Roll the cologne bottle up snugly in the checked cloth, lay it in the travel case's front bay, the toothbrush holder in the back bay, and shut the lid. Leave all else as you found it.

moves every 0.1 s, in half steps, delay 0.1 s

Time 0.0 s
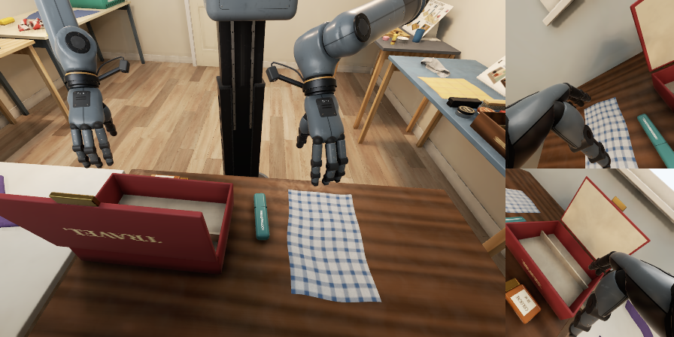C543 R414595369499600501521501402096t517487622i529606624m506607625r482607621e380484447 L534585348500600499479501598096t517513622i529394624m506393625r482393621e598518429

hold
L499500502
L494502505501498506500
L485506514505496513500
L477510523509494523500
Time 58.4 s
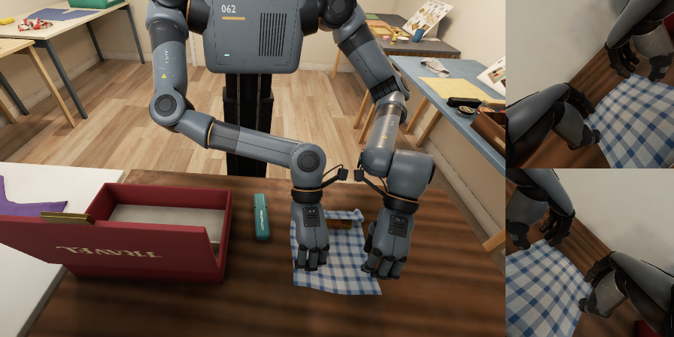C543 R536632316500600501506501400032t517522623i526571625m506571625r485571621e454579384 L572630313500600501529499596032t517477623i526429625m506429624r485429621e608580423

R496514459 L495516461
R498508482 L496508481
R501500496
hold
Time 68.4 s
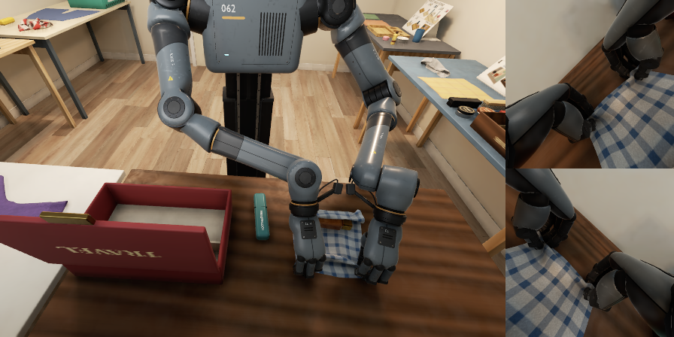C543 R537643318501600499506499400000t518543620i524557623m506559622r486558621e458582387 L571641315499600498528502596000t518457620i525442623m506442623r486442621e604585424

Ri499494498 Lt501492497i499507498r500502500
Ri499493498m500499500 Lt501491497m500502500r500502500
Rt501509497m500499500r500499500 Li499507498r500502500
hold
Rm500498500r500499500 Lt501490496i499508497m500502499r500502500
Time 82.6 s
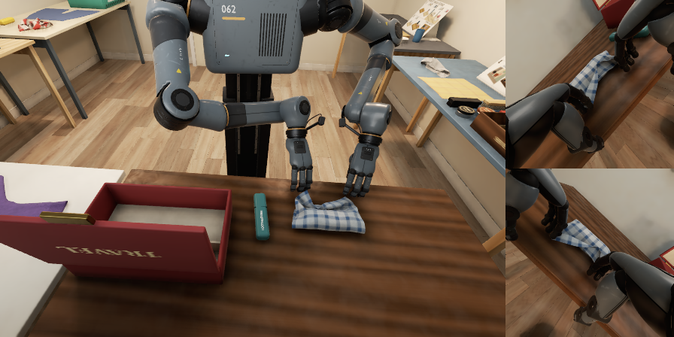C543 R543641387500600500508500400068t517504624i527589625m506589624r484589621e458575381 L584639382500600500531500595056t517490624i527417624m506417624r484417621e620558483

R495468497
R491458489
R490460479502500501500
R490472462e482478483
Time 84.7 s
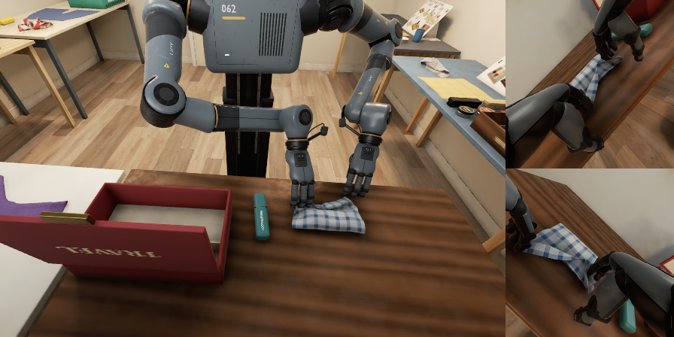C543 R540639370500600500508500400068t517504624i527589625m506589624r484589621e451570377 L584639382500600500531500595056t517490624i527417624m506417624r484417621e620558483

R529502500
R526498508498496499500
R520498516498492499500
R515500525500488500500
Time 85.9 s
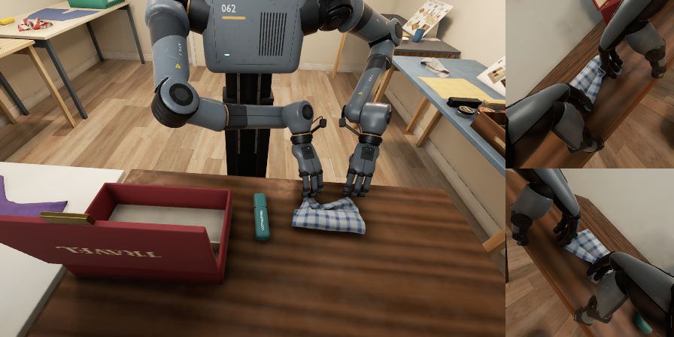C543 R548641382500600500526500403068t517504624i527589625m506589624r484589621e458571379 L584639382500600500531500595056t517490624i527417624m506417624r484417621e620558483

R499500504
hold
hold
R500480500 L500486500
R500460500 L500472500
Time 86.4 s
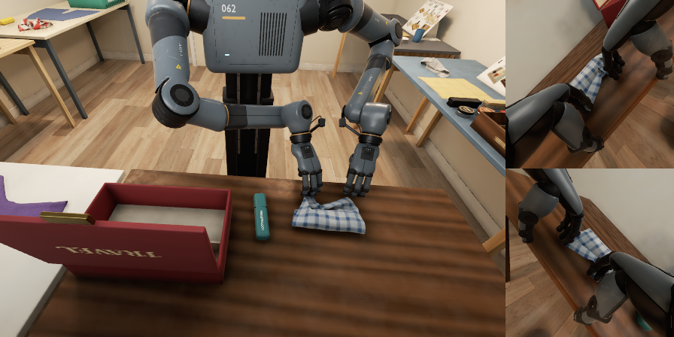C543 R548642383500600500526500404068t517504624i527589625m506589624r484589621e458571379 L584639382500600500531500595056t517490624i527417624m506417624r484417621e620558483

R501446496 L503460499
R503444485e498476484 L508456496
R508454460502510501500e506478487 L518460484500498500500
R517468432502520501500e514486493 L532468471
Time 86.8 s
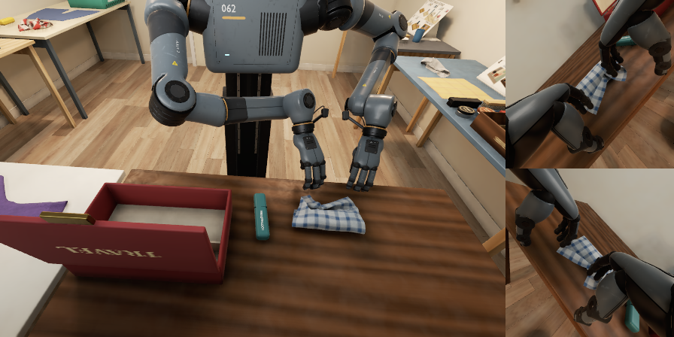C543 R548631382500600500526500404068t517504624i527589625m506589624r484589621e457568377 L585631381500600500531500595056t517490624i527417624m506417624r484417621e622551483

R525480413502526501500e524490497 L545474458
R526484404502528501500e529490500 L551480453
R525486406500526500500e530488501 L552484455500498500500
R523488416500524500500e532488502 L544486464
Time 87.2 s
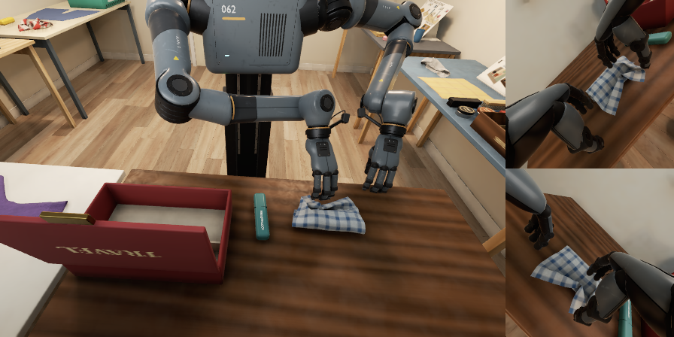C543 R553626364499600502508502400068t517504624i527589625m506589624r484589621e462565376 L593625373500600500530500595056t517490624i527417624m506417624r484417621e626544475

R515490438501518498500e528490502 L530488474
R510492461498512499500 L520492482
R503496481498506499500 L510496492
hold
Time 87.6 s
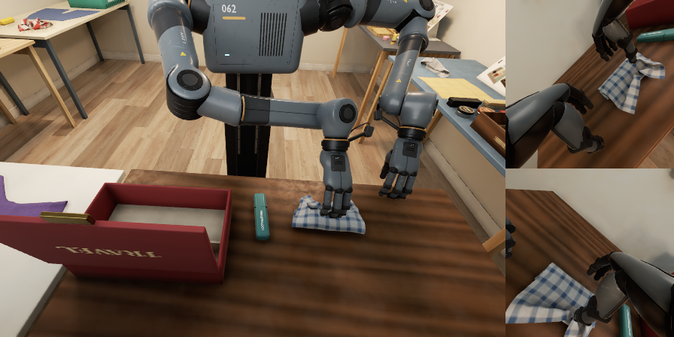C543 R557624350500600502494502400068t517504624i527589625m506589624r484589621e468563376 L601623367500600500529500596056t517490624i527417624m506417624r484417621e629539469

R500500500
hold
hold
R506518499t500502500i500497500m500497501r500498500
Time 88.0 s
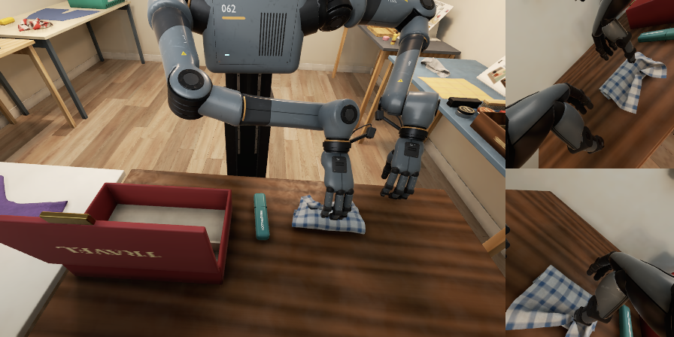C543 R557623349500600502494502400068t517504624i527589625m506589624r484589621e468563376 L601623367500600500529500596056t517490624i527417624m506417624r484417621e629538469

R512538496500502500500t500503500i500498500m500499500r500497500
R512546496t500509500i500495500m500497500
R511546498t500501500i500499500m500499500
R506546499t500507500i500495500m500497500e514510512
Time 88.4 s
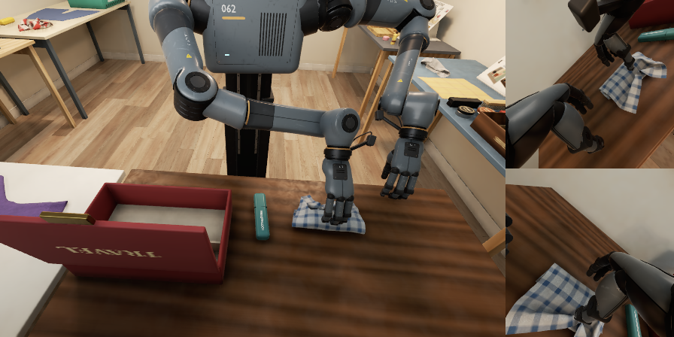C543 R559630349500600502493502400063t517508624i527586625m506587624r484587621e471565378 L601623367500600500529500596056t517490624i527417624m506417624r484417621e629538469

R502542501t500498500i500501500m500499500e514500505
R500536500t500498500e513492499
R500530500m500501500e509496501
R500516500
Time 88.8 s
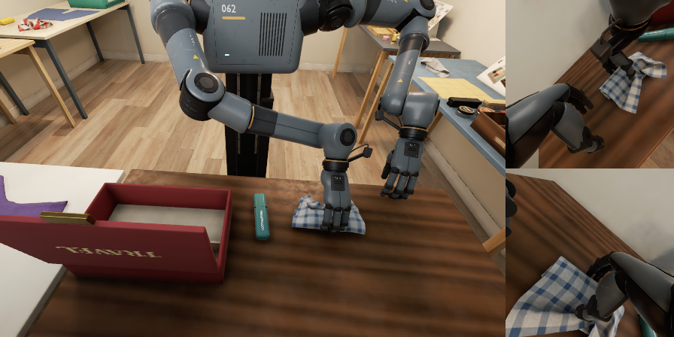C543 R560639349500600502493502400059t517509624i527585625m506585624r484586621e474566380 L601623367500600500529500596056t517490624i527417624m506417624r484417621e629538469

hold
R498500499
R498500499
hold
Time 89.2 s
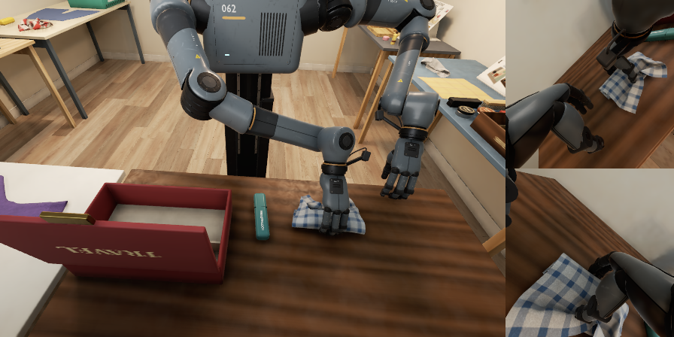C543 R560642348500600502493502400061t517508624i527586625m506586624r484586621e475566380 L601623367500600500529500596056t517490624i527417624m506417624r484417621e629538469

hold
Rt500505500i499494500m500494500r500495500
Rt500511500i499489500m500489500r501489500
Rt500511500i499488500m500488500r501488500
Rt500510500i499488500m500488500r501488500
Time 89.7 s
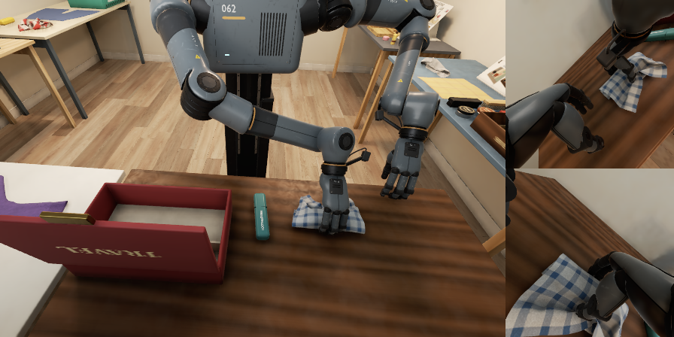C543 R559642348500600502493502400047t517515624i526578625m506579625r485579621e475566380 L601623367500600500529500596056t517490624i527417624m506417624r484417621e629538469

Rt500498500i499495500m500495500r500494500
Ri499494500m500499500r501494499
Rt500508499i500495499m500498499r500495499
Rt501517498i499492498m500496499
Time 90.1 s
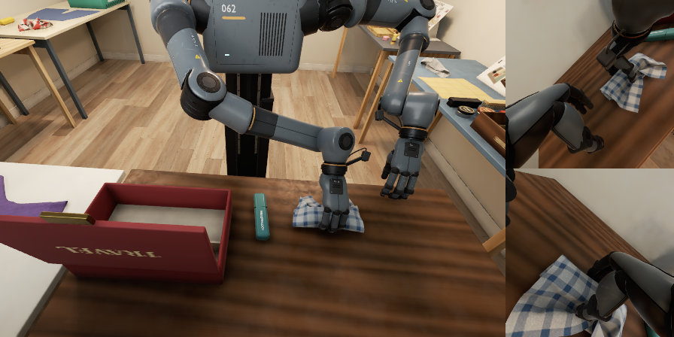C543 R559642348500600502493502400047t517510624i526573625m506574625r485572621e475566380 L601623367500600500529500596056t517490624i527417624m506417624r484417621e629538469

Rt501524496i499489497m500494498r500496500
Ri499488497m500494498r500497499
Rr500496499
hold
Rr500497499
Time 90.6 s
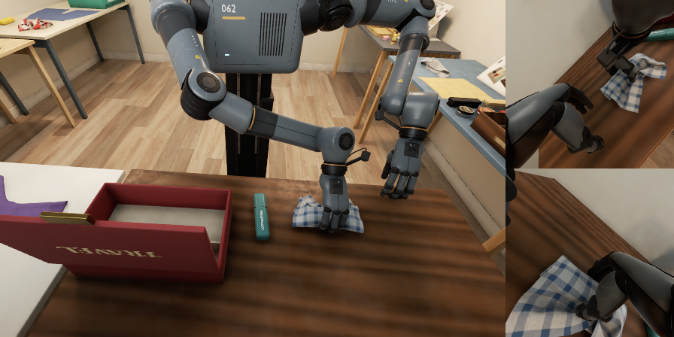C543 R560642348500600502493502400045t517512624i526573625m506574624r485572621e475566380 L601623367500600500529500596056t517490624i527417624m506417624r484417621e629538469

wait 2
R500482500
R500466500
R498458499
R499456502 L498500499
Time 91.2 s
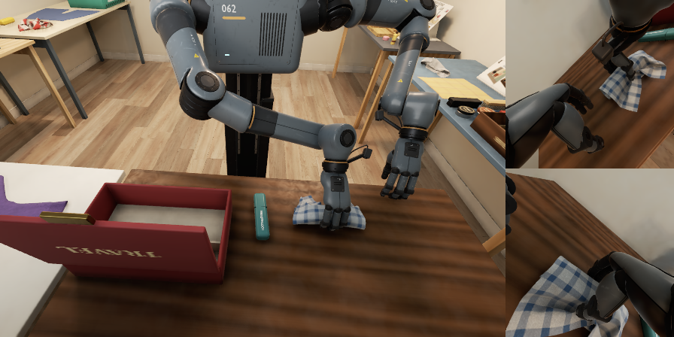C543 R560638348500600502493502400045t516512624i526573625m506574624r485573621e474565379 L601623367500600500529500596056t517489624i527417624m506417624r484417621e629538469

R499450502 L498500496500506500500
R500446500e496476485 L499500494500514500500
R500432500e493468481 L498500489499522502500
R498416499e493466481 L498500484498526503500
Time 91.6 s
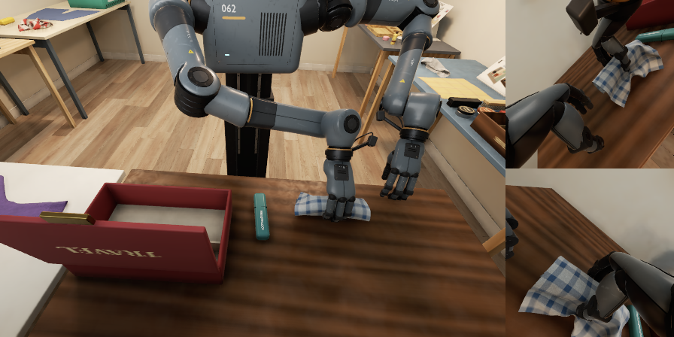C543 R560628348501600502493502400045t516512624i526573625m506574624r485573621e472561377 L601623366500600500534500594056t517490624i527417624m506417624r484417621e630535466

R494408498e491466482 L500498483496530502500e503446442
R488408497e485466483 L500498483496532502500e499478458
R468416493502498501500e466470479 L498498484496532502500e504522483
R447428486502494501500e444472476 L488498485498532503500e504554501
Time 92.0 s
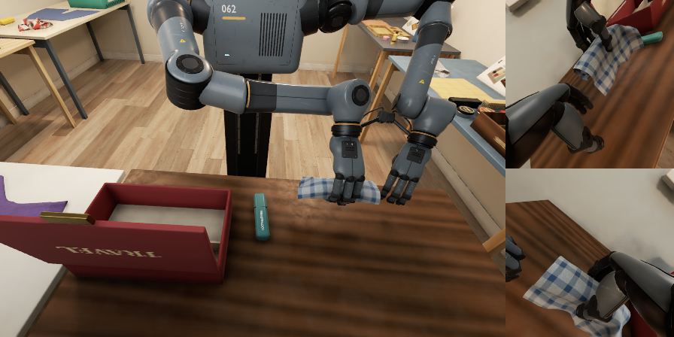C543 R558609348501600502493502400045t516512624i526573625m506574624r485573621e469554372 L600623362498600498554503584056t517490624i527417624m506417624r484417621e631526455

R424450480502490501500e418480478 L464498483498532503500e502562494
R408468476503486502500e399486485 L439496480498530503500
R400484473506484502500e394488493 L420496479498528503500
R398494472506484502500 L407496483499526502500
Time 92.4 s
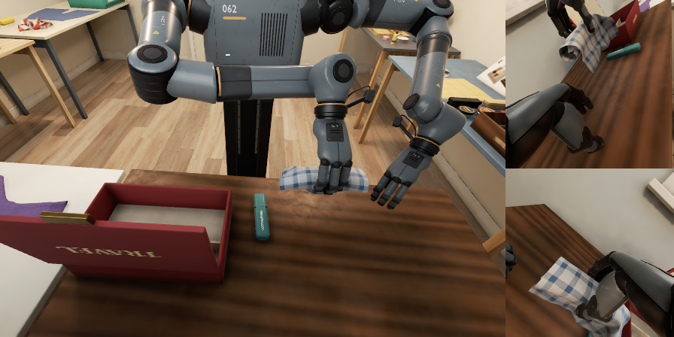C543 R543597344500600503500503400045t516512624i526573625m506574624r485573621e452549368 L594623358495600497572506569056t517490624i527417624m506417624r484417621e631538454

R400498473504486501500 L404496485497526501500
R400498473504486501500 L404494485496524502500
R400498473503486502500e399482528 L404494485498524503500
R400498473503486502500e404478534 L404496485498524503500
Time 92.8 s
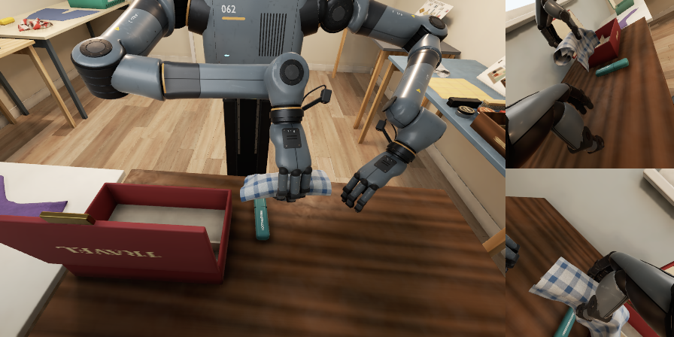C543 R521596339499600507512507401045t516512624i526573625m506574624r485573621e428548371 L573622355493600496584508554056t517489624i527417624m506417624r484417621e630549446

R404498474504486501500e414476538 L411496485498524503500
R415498476504488501500r500497499e425478539 L421496488498520503500
R436498483503492502500e448482530 L442496490499514502500
R458498491502494501500e469488520 L463498494499510502500
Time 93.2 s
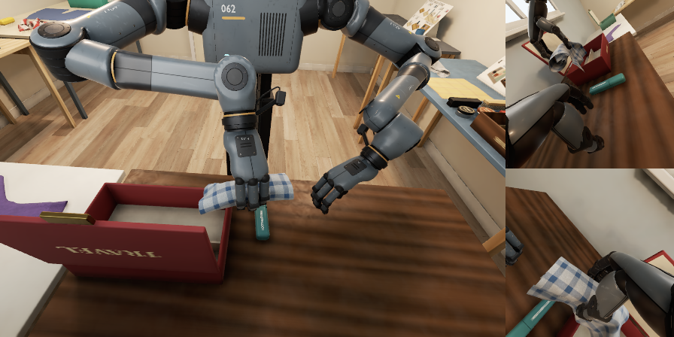C543 R500596333498600510522510403045t516512624i526573625m506574624r485573621e409543379 L553621351491600497592510538056t517490624i527417624m506417624r484417621e625560436

R482496495r500498500e483490510 L482498498
hold
R500500500
R500500500
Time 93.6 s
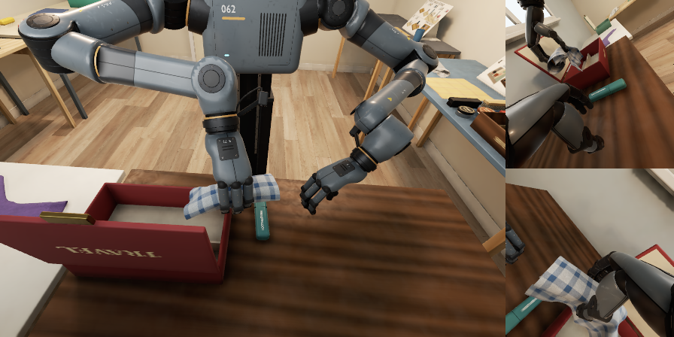C543 R495596332498599510524511404045t516512624i526573625m506574624r485573621e404541382 L548621351490599497593510534056t517489624i527417624m506417624r484417621e623563432

Rr500497499
hold
hold
hold
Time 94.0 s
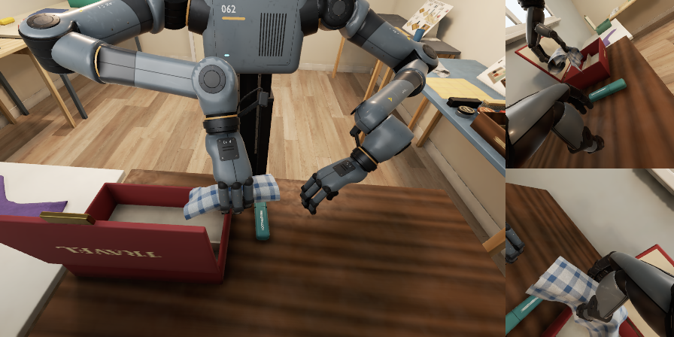C543 R495596332497599510524511404045t516512624i526573625m506574624r485574621e404541382 L548621351490599497593511534056t517490624i527417624m506417624r484417621e624563433

hold
B500500499
B500500498
B500500496
B500500494
B500500492
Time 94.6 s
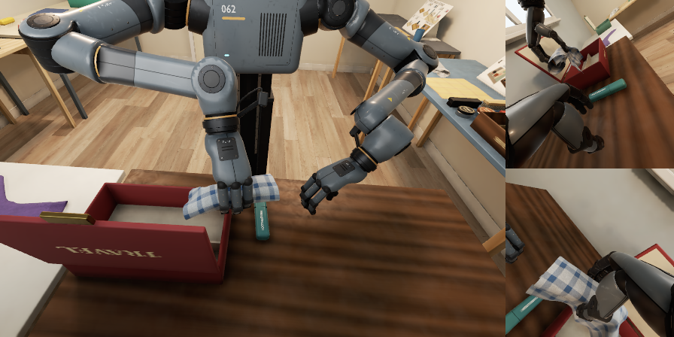C543 R494596332497599510524511403045t516512624i526573625m506574624r485574621e404541382 L548621350490599497594511534056t517490624i527417624m506417624r484417621e623563432

B500500490
B500500489
B500500489
B500500488
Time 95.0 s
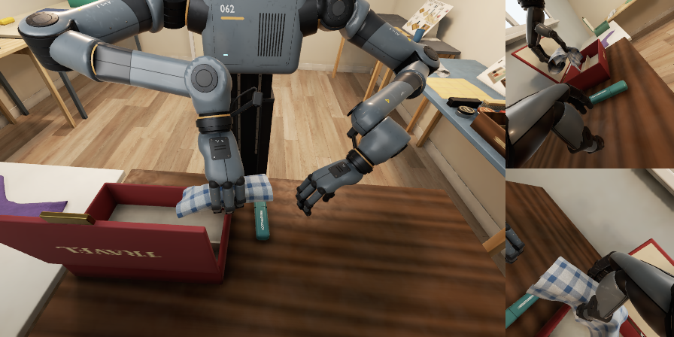C543 R491596332498599510521511403045t516512624i526573625m506574624r485574621e402541385 L545621349490599497594511531056t517490624i527417624m506417624r484417621e622563429

B500500487
B500500485
B500500485
B500500484
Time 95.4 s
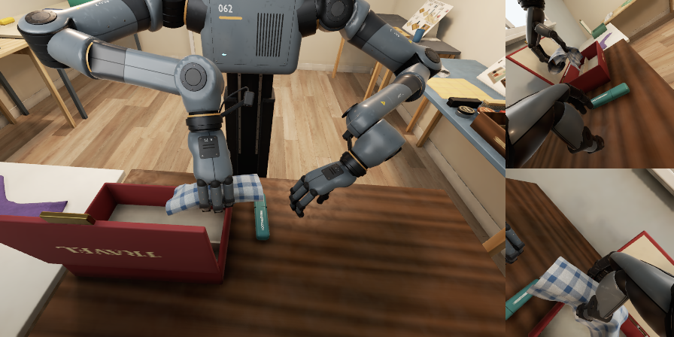C543 R486596333498599510517511402045t516512624i526573624m506574624r485574621e399541389 L540621348490599497596511527056t517490624i527417624m506417624r484417621e621563424

B501500484
B501500483
B500500482
B500500482
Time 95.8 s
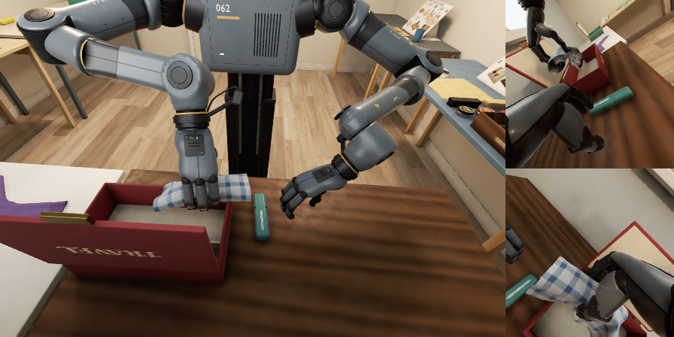C543 R479596334499599511513511401045t516512624i526573624m506574624r485574621e395541394 L534621346490599498597511523056t517490624i527417624m506417624r484417621e619563418

B500500483
B500500483
L500500500 B500500482
B500500483
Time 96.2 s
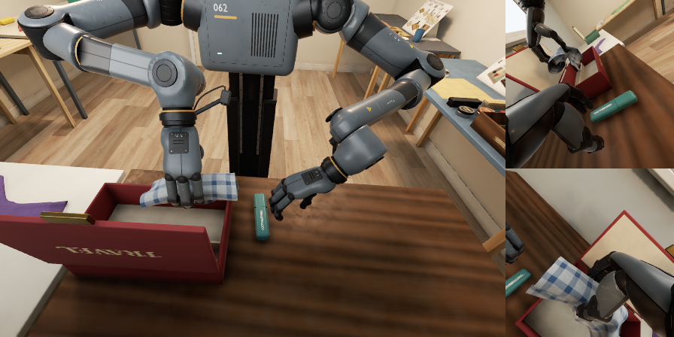C543 R472596335499599511507511401045t516512624i526573624m506574624r485574621e391541400 L528621344490599498598511517056t517490624i527417624m506417624r484417621e616563412

B500500483
B500500484
B500500484
B500500486
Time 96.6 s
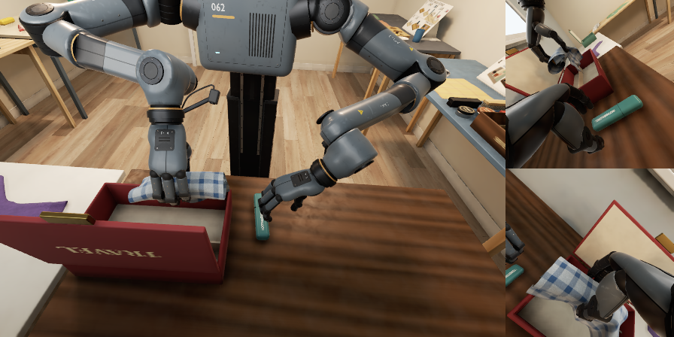C543 R465596337500599511502511401045t516512624i526572624m506574624r485574621e388541406 L522621343490599499599511512056t517490624i527417624m506417624r484417621e613563406

B501500487
B501500488
B500500488
B500500489
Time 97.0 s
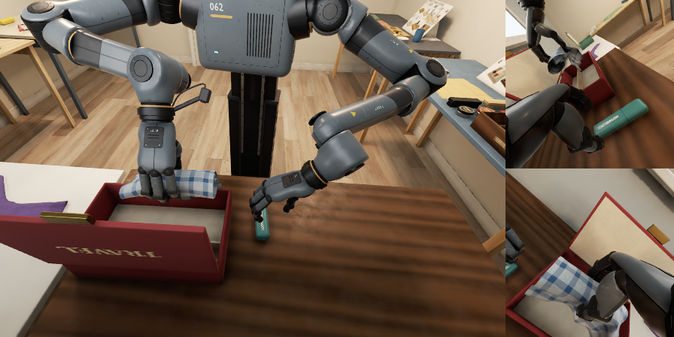C543 R460596338500599511498511401045t516512624i526572624m506574624r485574621e386541410 L517621342489599499599511508056t517490624i527417624m506417624r484417621e611563402

B500500491
B500500492
B500500494
B500500495
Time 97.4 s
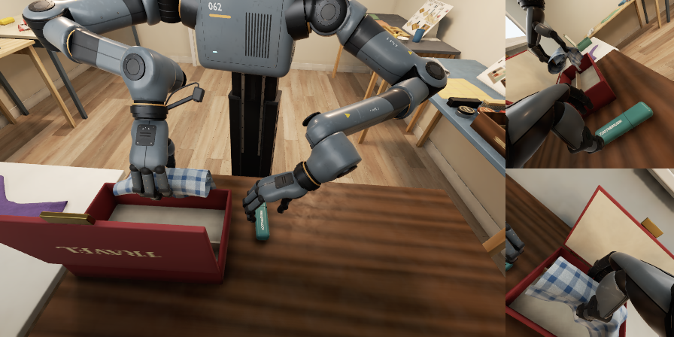C543 R456596340501599511495511401045t516512624i526572624m506574624r485574621e384541414 L513621342489599500599511505056t517490624i527417624m506417624r484417621e609563398

hold
Rr500498500 B500500498
hold
hold
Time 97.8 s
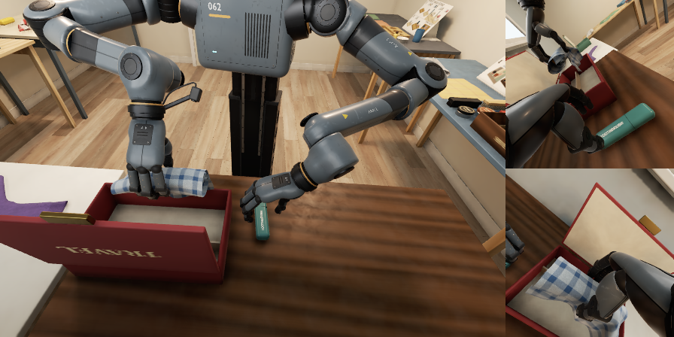C543 R455596340501599511494511401045t516512624i526572624m506574624r485574621e384541415 L512621342489599500599511504056t517490624i527417624m506417624r484417621e608563397

Rr500497499
hold
hold
hold
Rr500498500
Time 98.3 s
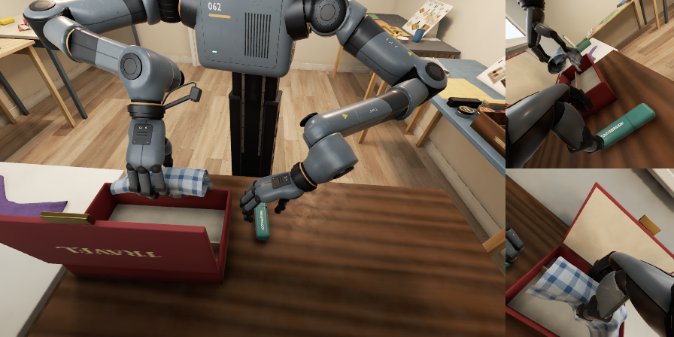C543 R455596340501599511494511401045t516512624i526572624m506574624r485574621e384541415 L512621342489599500599511504056t517490624i527417624m506417624r484417621e608563397

hold
hold
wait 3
R501510496493500500500
R498522489484500502500
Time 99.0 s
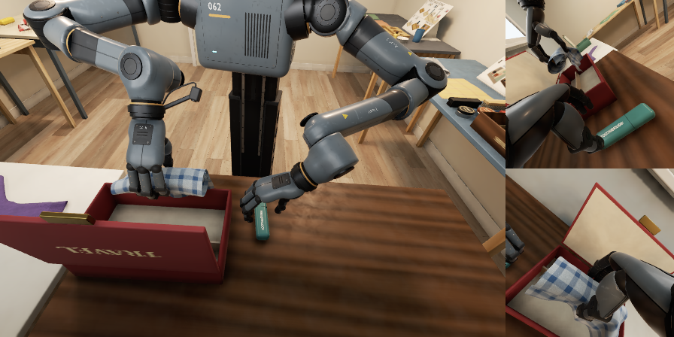C543 R455596340501600510494510401045t516512624i526572624m506574624r485574621e384541415 L512621342489599500599511504056t517490624i527417624m506417624r484417621e608563397

R495536482474500502500
R496546478467500502500
R495552475464502500500r500497499
R495552475464502500500
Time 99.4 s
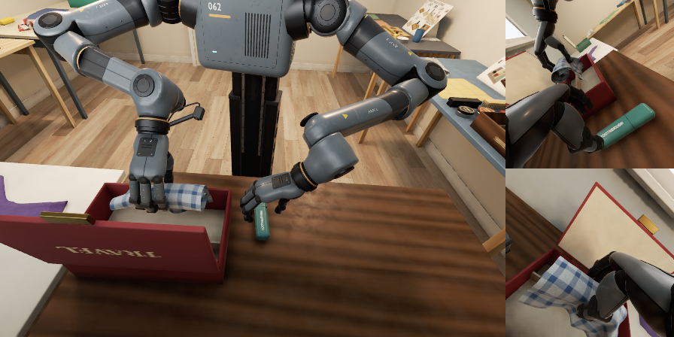C543 R454605335499599490494490401045t516512624i526572624m506574624r485574621e384548418 L512621342489599500599511504056t517490624i527417624m506417624r484417621e608563397

R497550479466500501500
R500546486470500501500e509546518
R501548496482500502500r500498500e509534511
R500548500
